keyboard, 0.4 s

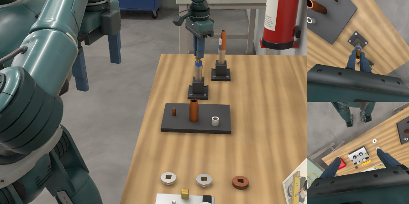R -115 322 673, 0 100 0, 41 0 91, 110. L 127 541 1225, 0 100 0, -35 0 94, 14. Base. Camera 695, -2 51 86, 100 4 0

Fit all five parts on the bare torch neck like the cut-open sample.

L> d1 f3 x6
